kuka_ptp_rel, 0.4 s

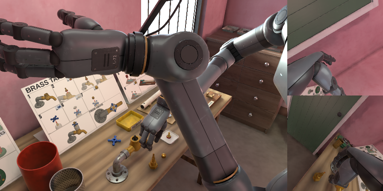R joints 23 50 -56 118 37 -44 5, 478 -50 124, 12 3 -99, 49 87 8, 32, tips 17 23 123, 26 72 125, 6 71 124, -13 40 66. L joints 26 13 -8 123 -33 -60 128, 621 245 624, 93 -33 17, -33 -94 -2, 96, tips 17 13 122, 29 -106 123, 6 -107 125, -18 -107 121. Torso joints 783. Base. Camera 408 544 721, 14 -82 -55, -98 -17 0

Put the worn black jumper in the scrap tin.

R: PTP_REL {A1 -3.89, A2 -4.32, A3 6.42, A4 -0.30, A5 -10.03, A6 -5.89, A7 14.56}
R: GRIP(25.6)
R: SET_thumb({thumb_x 0.1, thumb_y 3.2, thumb_z 0.0})
R: SET_index({index_x -0.1, index_y -3.5, index_z -1.3})
R: SET_middle({middle_x 0.0, middle_y -1.5, middle_z -0.2})
R: SET_ring({ring_x 0.2, ring_y 1.0, ring_z -0.2})
